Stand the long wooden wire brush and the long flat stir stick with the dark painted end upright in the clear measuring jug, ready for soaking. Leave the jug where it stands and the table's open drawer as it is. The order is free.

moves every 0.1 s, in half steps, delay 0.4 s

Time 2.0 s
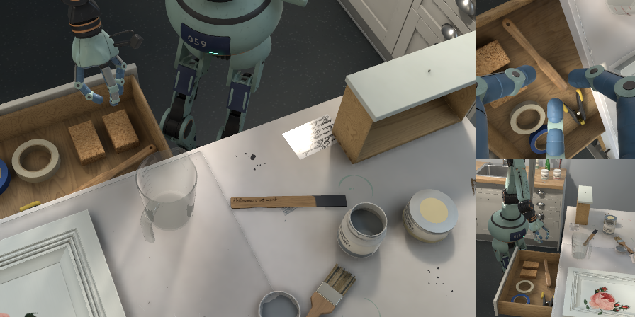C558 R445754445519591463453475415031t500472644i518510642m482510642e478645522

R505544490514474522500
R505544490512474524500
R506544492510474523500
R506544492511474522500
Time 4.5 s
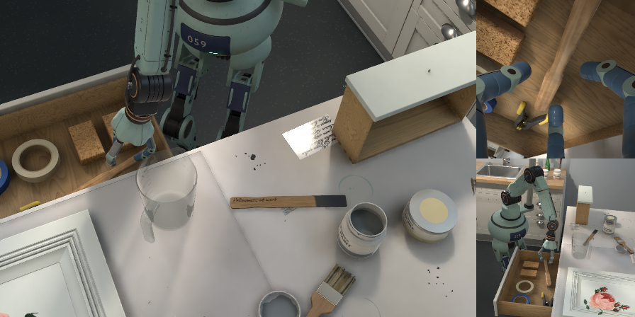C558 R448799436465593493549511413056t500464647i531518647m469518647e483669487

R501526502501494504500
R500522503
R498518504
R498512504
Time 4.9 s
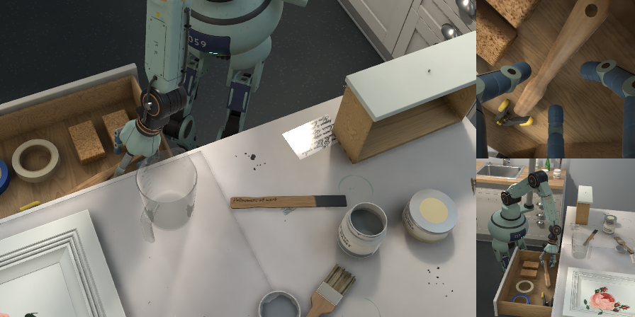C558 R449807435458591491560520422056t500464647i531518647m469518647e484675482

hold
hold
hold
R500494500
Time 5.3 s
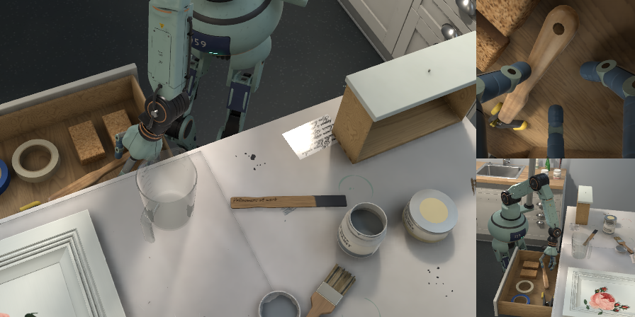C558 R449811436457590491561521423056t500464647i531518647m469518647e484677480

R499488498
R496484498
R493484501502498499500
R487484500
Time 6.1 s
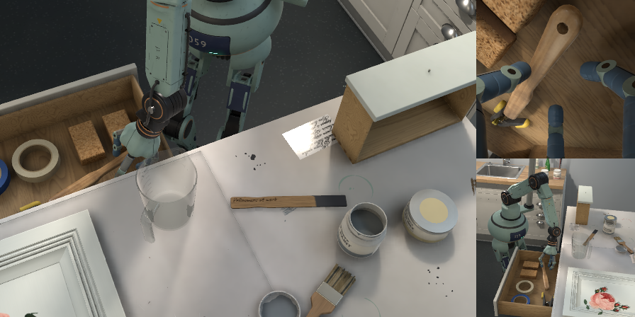C558 R448808436458590491561521424056t500464647i531518647m469518647e483675482

hold
R500500500
hold
hold
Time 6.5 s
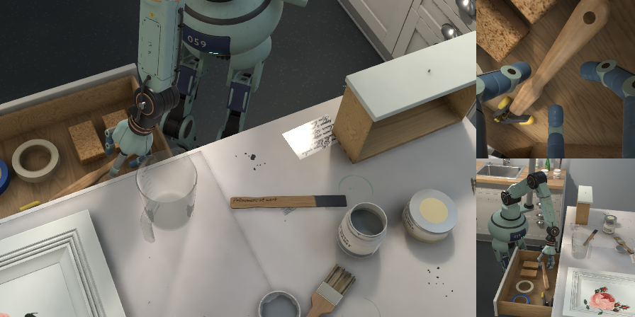C558 R444806436458590490563521425056t500464647i531518647m469518647e481674483

R498508501
R497514503
R497518503
R495520504
R495520504
R497516503
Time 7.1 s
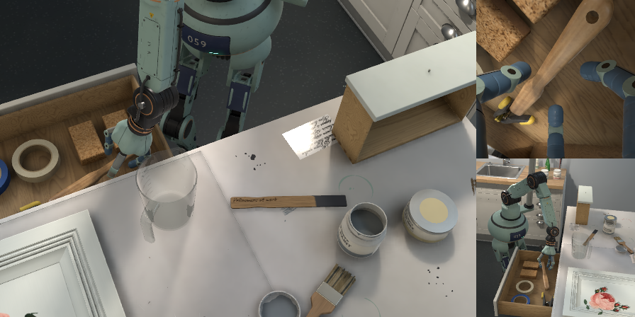C558 R444807436458590490563521425056t500464647i531518647m469518647e481674483

hold
R500502500
hold
hold
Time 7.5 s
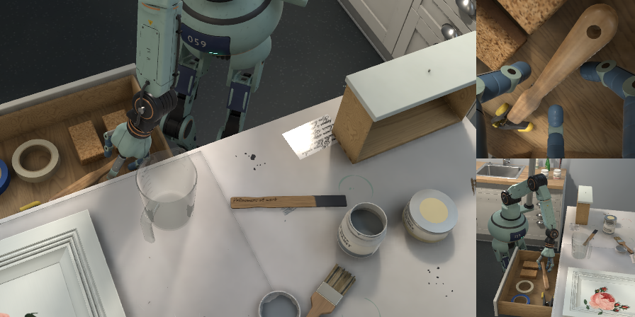C558 R443811437458590490563521425056t500464647i531518647m469518647e480677481

R500500500500502500500t500505500i495497500m505497500
hold
Rt500505500m505497500
R500500500500498500500t500505500i495497500m505497500
Rt500505500i495497500m505497500
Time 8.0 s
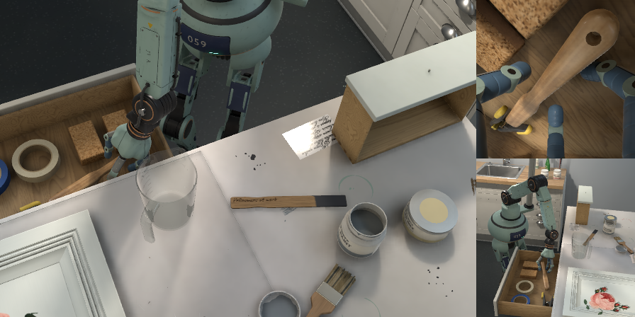C558 R443812437458590490563521425056t500464647i531518647m469518647e480678481

R500500500498502501500t500505500i495497500m505497500
R500500500500502500500t500505500i495497500m505497500
R500500500500498500500t500505500i495497500m505497500
R500500500500498500500t500505500i495497500m505497500
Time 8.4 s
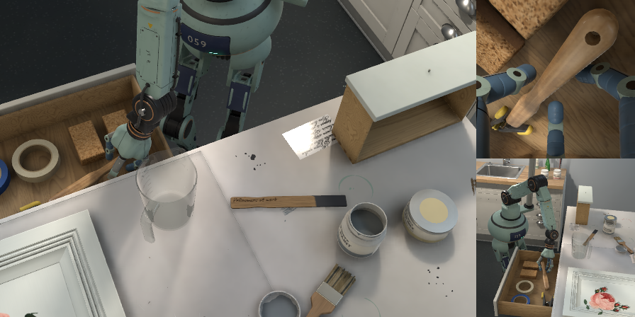C558 R443812437458590490563521425043t500470647i526515647m475515647e480678481

Rt500505500i495497500m505497500
Rt500500499i495497500m501499500
Rt500502499i498499499m502498499
R500498500t500514494i485491491m517490490
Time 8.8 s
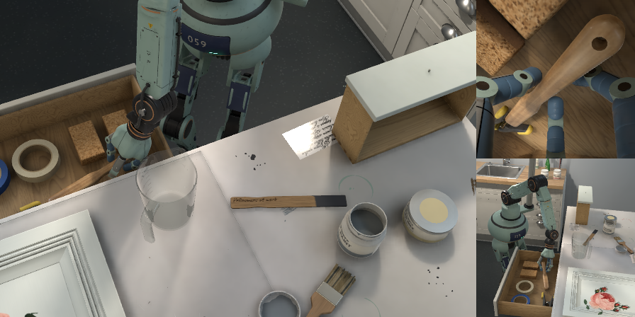C558 R443812437458590489563521425030t500477647i520511647m481511647e480678481

R502490499499504498500t500526487i473484480m530482479
R506480498497508497500t500532480i466479470m535478469
R507468496495512494500t500532480i472481475m527477475
R508458493492516494500t500516490i479491484m521487483
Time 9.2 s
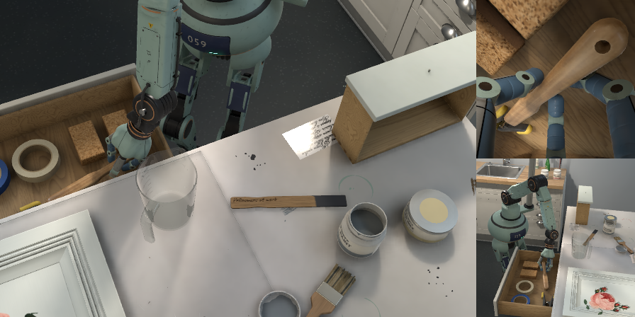C558 R443812437458590490563521425025t500478647i516509647m483510647e480678481

R508444491491520492500t500511494i484495490m515491489
R511432488488524489500t500506498i490498496m509494495
R509422487487528488500t500510495i486496492m513492491
R508418485485530486500t500513492i482494488m517490487
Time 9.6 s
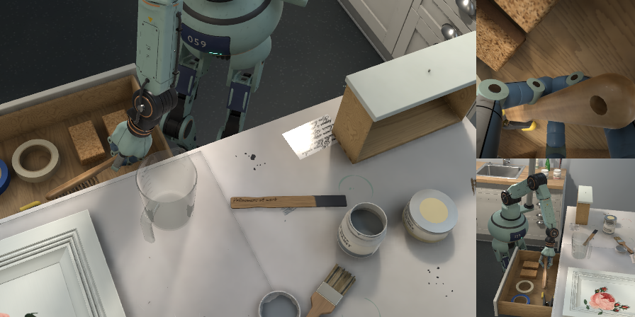C558 R444807436460591489558516420000t500491641i505499639m496502640e481673484

R510418484484530485500t500517489i478491483m521487482
R510416484486530483500t500492504i503505506m496502505
R511416485487528482500m496502505
R511416485486526481500i502505505m497501504
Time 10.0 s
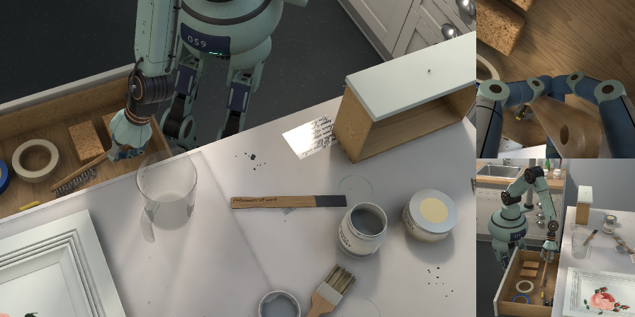C558 R446793434464592488545506411000t500490643i506500641m496503642e482665491

R512418487484526479500i498501501m502498501
R512416487484528479500i496498500m503498500
R512418490486526478500i496498500m504498500
R512416490485524476500t500509496i490494493m511494493
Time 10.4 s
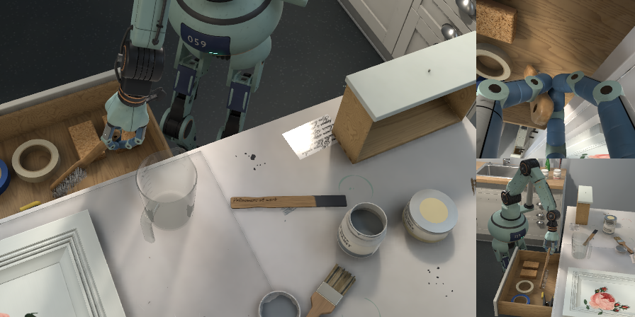C558 R448774430472595484523491403005t500486645i508502645m493505645e484655501

R511416491485522476500t500521489i476487480m525486480
R508428493487520479500t500503501i497500500m502500500
R505460496492512488500t500500503
Rt500501502
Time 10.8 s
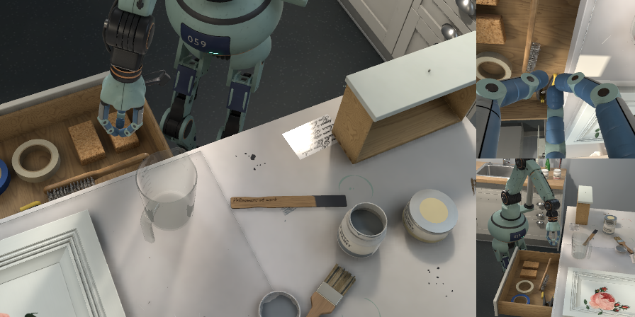C558 R452756428484596477501477403006t500483647i507503647m493503647e486649511

Rt500504500
R500504500t500497500i505504499m495504499
R497524503503496503500t500485500i516510499m484510499
R493552504507490505500t500479500i520512499m480512499
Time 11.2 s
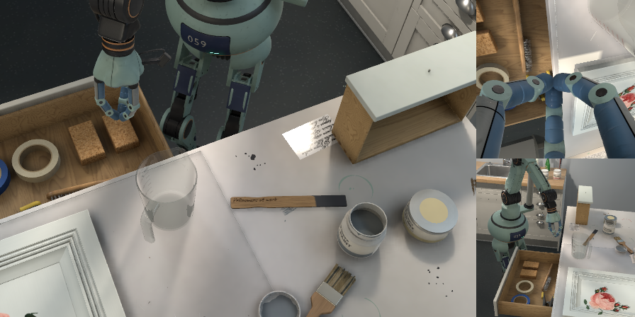C558 R454741426493595470484469406001t500488646i507502647m494502647e487645518

R488576505508486506500
R487590506509482508500
R487598509509480508500
R485604510511480509500
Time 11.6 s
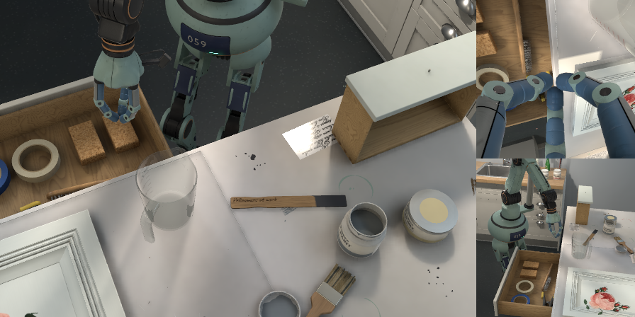C558 R453744426493595470485469406011t500485647i511506647m489506647e486645517

R485604510511480509500
R485604510509478508500
R488598510508478506500
R489594509508480506500
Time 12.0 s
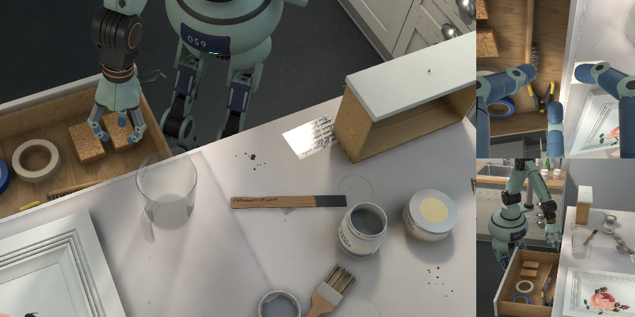C558 R451763428492597476499476403046t500469647i527515647m473515647e482651508

R491580505507484505500
R494562502505488503500
R498534504503492503500
R501510502
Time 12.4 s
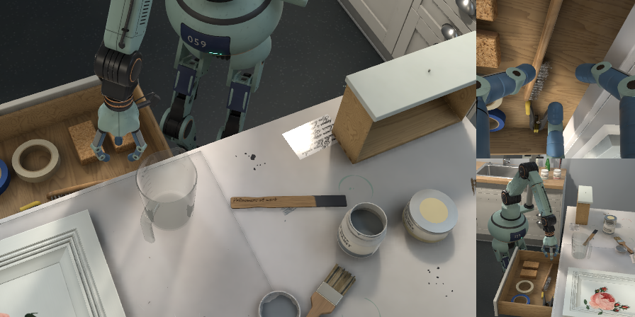C558 R447788430489598483518485403047t500469647i527515647m473515647e476664494

hold
R500500500
R499502498
R500510497500498500500
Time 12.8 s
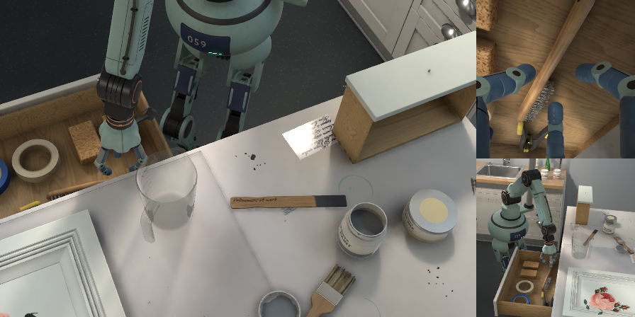C558 R446799431488598485526489404047t500469647i527515647m473515647e474669489

R502522496500496500500
R502530493498494501500
R503536492497494500500
R505538493499494498500
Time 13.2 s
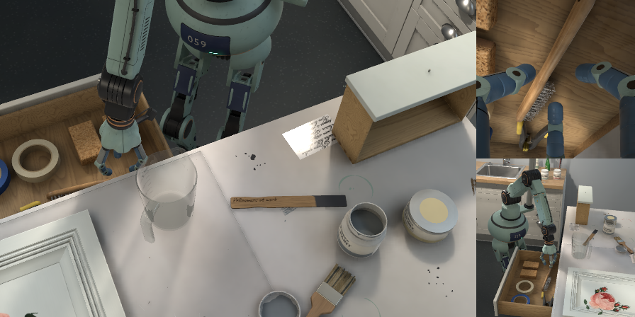C558 R446800431488598485526489404047t500469647i527515647m473515647e474669489

R502536496500494500500
R502532499
R500526500
R500520500498500501500
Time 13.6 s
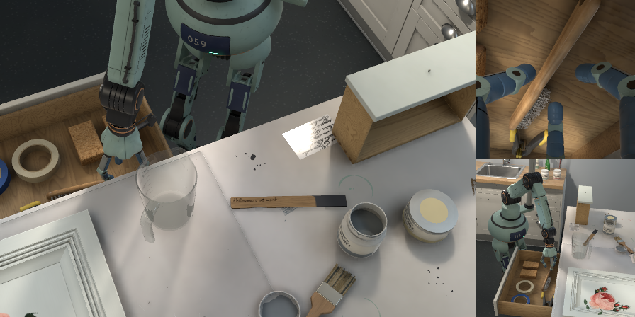C558 R447807429489598484530488405047t500469647i527515647m473515647e473675485

R498514501
R500508500
R500502500
hold
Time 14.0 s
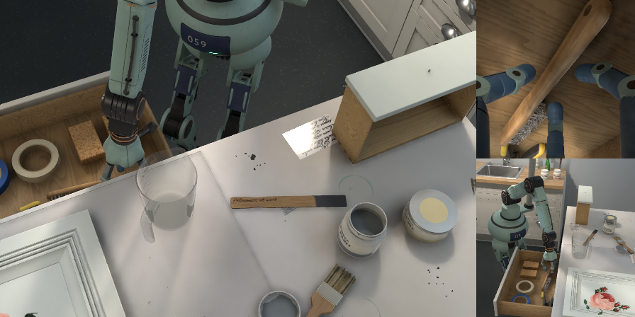C558 R447813429489598484532488406047t500469647i527515647m473515647e472679483

hold
Rt500506500i496498500m505498500
R500500500500502500500
Rt500506500i496498500m505498500
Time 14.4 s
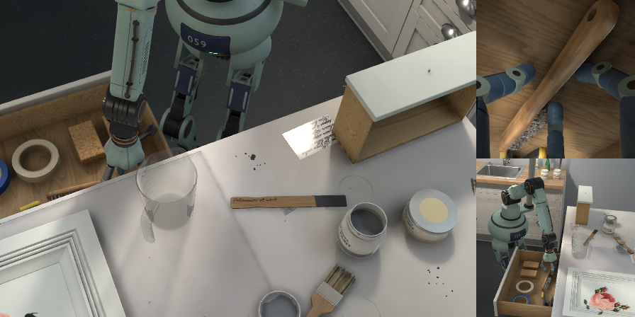C558 R447815429489598483532488406047t500469647i527515647m473515647e472680482

R500500500500498500500t500506500i496498500m505497500
R500500500500500500500t500505500i496498500m504497500
Rt500506500i496497500m504497500
Rt500505500i496497500m505497500
R500500500500498500500t500506500i496497500m505497500
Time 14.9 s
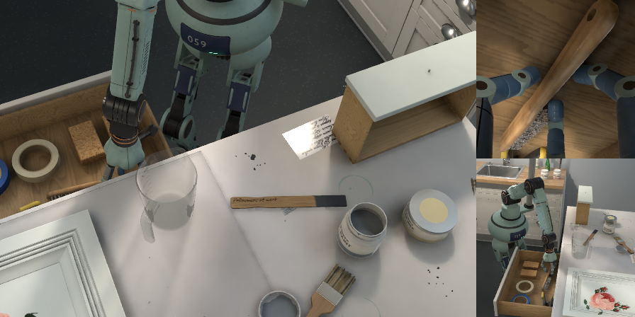C558 R447815429489598484532488406036t500475647i523513647m478513647e472680482

Rt500503500i495498500m505497500
Rt500500499i495497499m505497499
Ri495497499m500499499
Ri495496499
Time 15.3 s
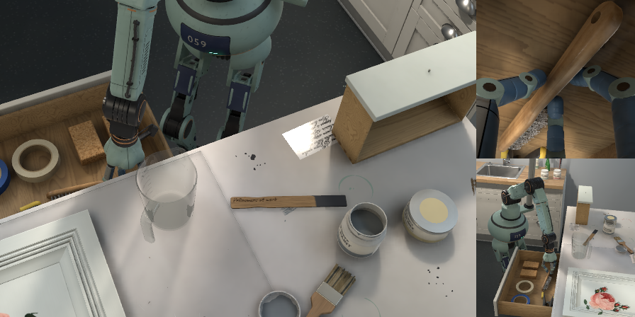C558 R447815429488598484532488406025t500481647i519511647m482510647e472680482

R500498500i496497500
R500490500499502498500i496497500
R500480503497506497500t500507497i493495496m508495496
R500466506499510496500t500520490i478487484m523487486
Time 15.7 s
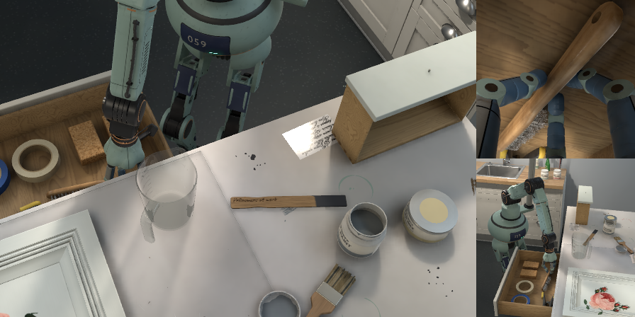C558 R447815429489598483532488406020t500481647i514509647m485509647e472680482

R498452507498512494500t500530481i469481471m533481473
R495436504498516491500t500532479i471480472m528481475
R494422502496518490500t500532479i475480476m527482475
R497412500495520485500
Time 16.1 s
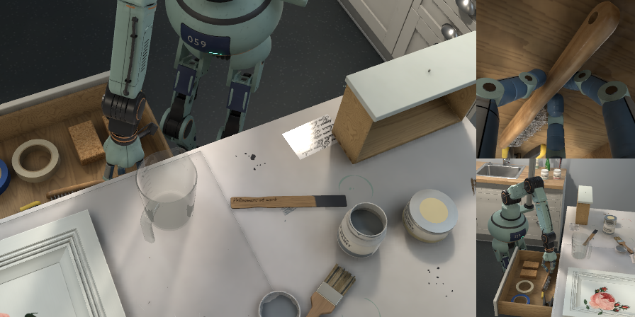C558 R447813429489598483530487406017t500481647i511507647m485509646e472678483

R499404496496520483500i476479476
R502398493494520481500m526481475
R505396493493518477500
R508396491492518475500
